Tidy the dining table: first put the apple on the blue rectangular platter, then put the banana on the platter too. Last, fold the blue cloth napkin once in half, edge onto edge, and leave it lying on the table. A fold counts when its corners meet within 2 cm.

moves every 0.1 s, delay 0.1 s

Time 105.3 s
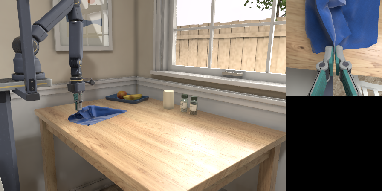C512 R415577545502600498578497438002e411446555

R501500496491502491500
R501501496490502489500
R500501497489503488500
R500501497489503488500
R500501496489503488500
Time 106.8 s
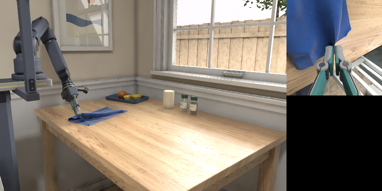C512 R416583540541579454556439445002e360473582

hold
R501500500502500502500
R501501501504499504500
R500502501507499506500
R500502502509499509500
R500502502511499511500
R501503502512499511500
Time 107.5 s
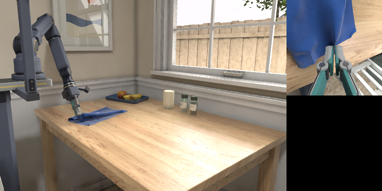C512 R416583540533586463562450440002e370467581

R501503502512499511500
R500502502512498512500
R500502502511498511500
R500502502510499510500
R500501502508500507500
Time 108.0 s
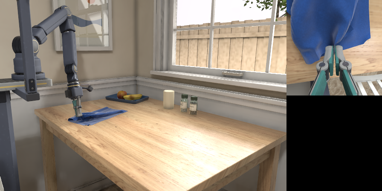C512 R416585541515597484572478434002e396459573

R501500501506500505515
Re509499494
hold
hold
hold
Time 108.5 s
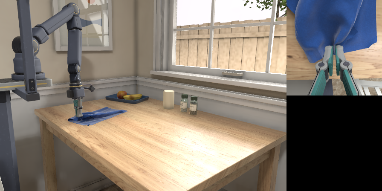C512 R416585542507599492573490433006e406457567

hold
R499499500
R499494500501499501500
R500488500501498502505
R503483500502498502500
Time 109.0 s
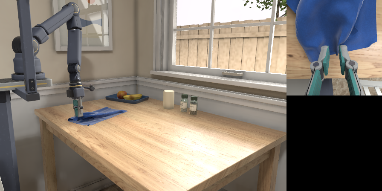C512 R416584542507600493574490433017e406456566

R508483498503497503508
R517490495503497503500
R524498494503497503509
R522502495503498503500
R516502496502498502500
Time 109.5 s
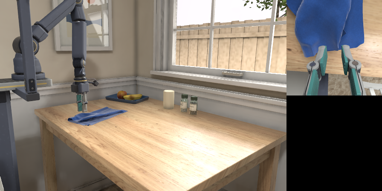C512 R423578540502600498577497437026e417447550

R508502498
R503501499
hold
hold
R503503497501503500500
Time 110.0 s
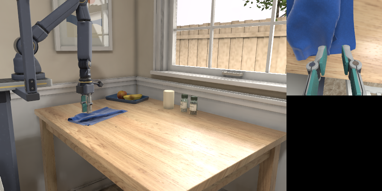C512 R427578539500600500579500438026e423447543

R507507494501506500496
R509510492500508500500
R510511493500509500500
R507512494500506500500
R504511497
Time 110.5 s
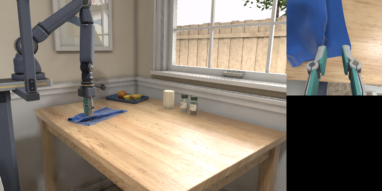C512 R431582536500600500571500430026e428451542

R501510500
R498509502
R496505504
R495502505
R495500506
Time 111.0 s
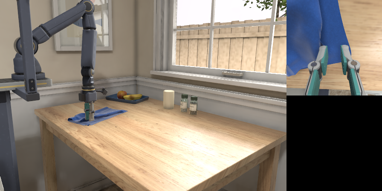C512 R431587536500600500570500429022e429457547

R495500506
R495502506
R495504505
R497505503
R498506501
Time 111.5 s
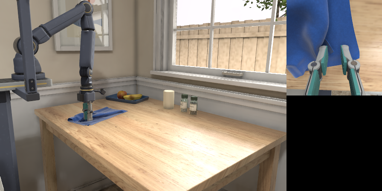C512 R428588539500600500570500429022e427458551

R499504501
hold
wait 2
R500500501500501500478
R499500501
R498500502
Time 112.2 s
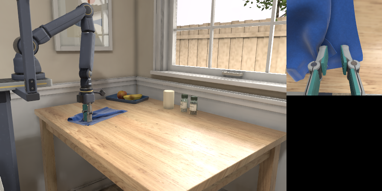C512 R428590540500600500570500428022e427460553

R497500503
hold
hold
hold
hold
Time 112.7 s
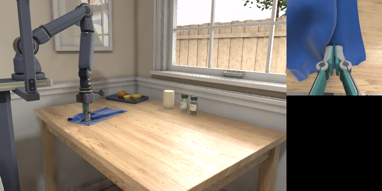C512 R427590541500600500569500428002e426460554

hold
R500499500
R500497499500502500500
R501493498500506500500
R502489496500509500500
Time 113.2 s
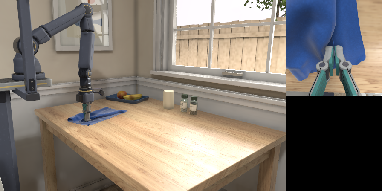C512 R427589541500600500569500427001e426459553

R503487495500512500500
R504486493500514500500
R504487492500514500500
R505490490500514500500
R506492488500514500500
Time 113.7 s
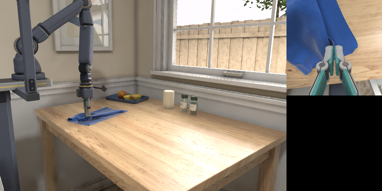C512 R429582538500600500551500414001e427451544

R506493487500514500500
R506495487500513500500
R506497489500510500500
R504498492500507500500
hold
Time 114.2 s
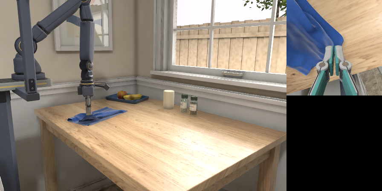C512 R432579531500600500528500404001e429448534

hold
R500500500
hold
hold
hold
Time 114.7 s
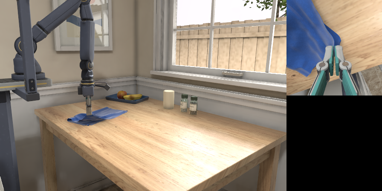C512 R432579530500600500526500403001e429447533

R500502499502501501500
R500504497506501502500
R500506495510501503500
R500508494513501503500
R501509494515502503500
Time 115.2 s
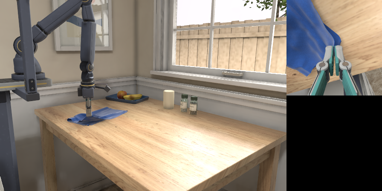C512 R432580529498600508524508403001e434449523

R500509494516502504500
R500509495515502504500
R501508497514502503500e501526431
R501507498512501502500e499522452
R501507498509501502500e500516475
